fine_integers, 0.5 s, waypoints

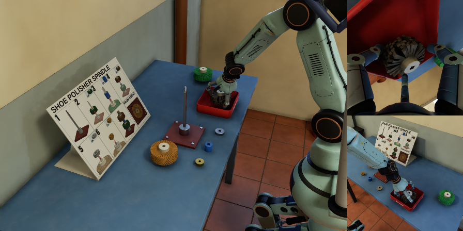R 427 -213 52, 28 -39 -88, 51 -71 48, 101, tips 0 -58 147, 52 30 147, -50 28 147. Camera 56 994 815, 37 -73 -58, -89 -46 0
42696,-21296,5166,25331,8134,2114,10072,0,-5800,14662,5200,2995,14676,-4990,2770,14670

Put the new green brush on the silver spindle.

42587,-21188,5897,25337,8128,2113,11728,0,-6660,14670,5776,3373,14685,-5806,3313,14684
